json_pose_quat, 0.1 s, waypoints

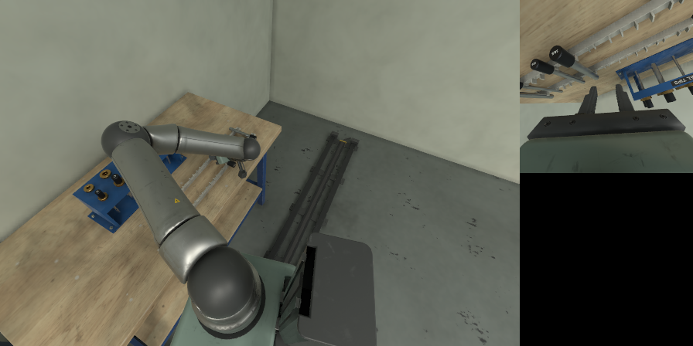R 271 -491 105, 72 -27 -64, 51 83 23, 34. Base. Camera -50 78 828, 14 -58 -80, -97 -24 0
{"arm": {"position": [0.271, -0.491, 0.105], "rotation": [0.425, 0.294, 0.856, -0.011], "gripper": 0.034}, "base": [0.000, 0.000, 0.000]}

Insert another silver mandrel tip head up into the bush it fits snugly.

{"arm": {"position": [0.230, -0.514, 0.083], "rotation": [0.492, 0.162, 0.854, -0.053]}}
